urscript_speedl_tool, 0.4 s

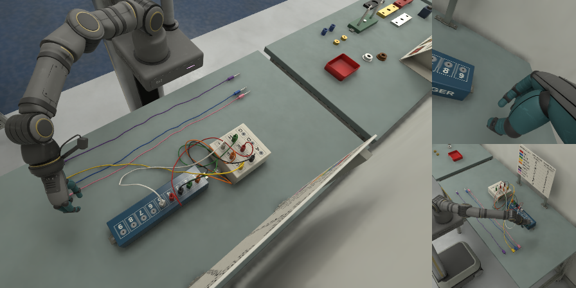R -301 620 152, 11 99 -1, 15 -3 -99, 11, tips 13 22 104, 13 57 106, 5 36 62. Base. Camera 747, 8 87 48, 100 -10 0

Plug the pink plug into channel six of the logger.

speedl(in_tool([-0.069, -0.043, 0.026, 0.02, -0.56, -0.38]), a=5)
rq_move(220)
set_thumb([0.000, 0.000, 0.000])
set_index([0.000, 0.000, 0.000])
set_middle([0.000, 0.000, 0.000])
set_base([0.000, 0.000, 0.000])
